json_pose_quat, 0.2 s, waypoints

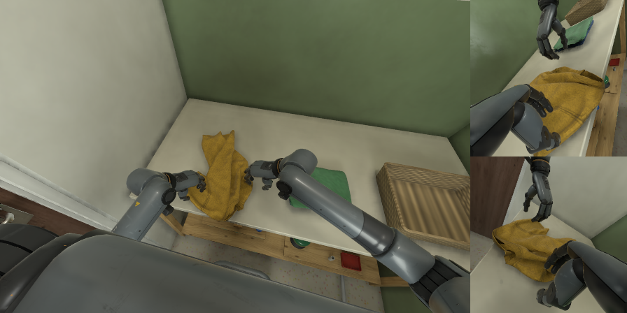R 446 14 859, 0 0 -100, 30 95 0, 40, tips 17 18 123, 26 75 124, 6 75 124, -15 76 121. L 360 238 842, 0 0 -100, -84 54 0, 40, tips 17 -18 123, 26 -75 124, 6 -75 124, -15 -75 121. Base. Head 14 54. Camera 120 17 1475, 56 14 -81, 25 -97 0
{"right": {"position": [0.446, 0.014, 0.859], "rotation": [0.000, -0.150, -0.989, 0.000], "gripper": 0.040, "thumb": [0.017, 0.018, 0.123], "index": [0.026, 0.075, 0.124], "middle": [0.006, 0.075, 0.124], "ring": [-0.015, 0.076, 0.121]}, "left": {"position": [0.360, 0.238, 0.842], "rotation": [0.001, -0.478, 0.878, 0.000], "gripper": 0.040, "thumb": [0.017, -0.018, 0.123], "index": [0.026, -0.075, 0.124], "middle": [0.006, -0.075, 0.124], "ring": [-0.015, -0.075, 0.121]}, "base": [0.000, 0.000, 0.000], "head": [0.248, 0.949]}

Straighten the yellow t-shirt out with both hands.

{"right": {"position": [0.447, 0.024, 0.853], "rotation": [-0.001, -0.124, -0.992, 0.002], "middle": [0.006, 0.075, 0.125]}, "left": {"position": [0.354, 0.226, 0.841], "rotation": [0.001, -0.424, 0.906, 0.000], "middle": [0.006, -0.076, 0.124], "ring": [-0.016, -0.075, 0.121]}, "head": [0.247, 0.948]}
